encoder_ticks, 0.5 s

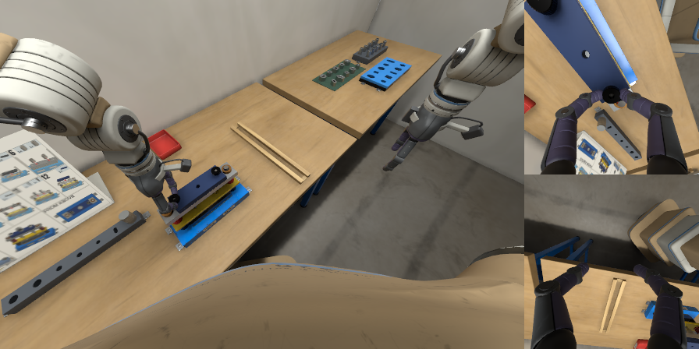R joints 136 58 -130 117 -80 19 7, 330 -400 235, 0 0 -100, -71 71 0, 68, tips 0 -43 146, 0 42 147. L joints 126 18 -129 124 -51 14 -166, 321 185 183, 0 0 -100, -100 -9 0, 21, tips 0 19 145, 0 -19 146. Torso joints 540. Base. Head -9 56. Camera 89 -13 597, 55 -8 -83, -15 -99 0
3593,2709,566,3377,1143,2270,2131,68,0,-43,146,0,42,147,3481,2255,582,3454,1472,2210,158,21,0,19,145,0,-19,146,540,0,0,2048,1949,2689

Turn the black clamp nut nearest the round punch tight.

3593,2710,566,3377,1143,2270,2131,67,0,-43,146,0,42,147,3480,2252,584,3454,1471,2212,161,25,0,22,146,0,-22,146,540,0,0,2048,1948,2689
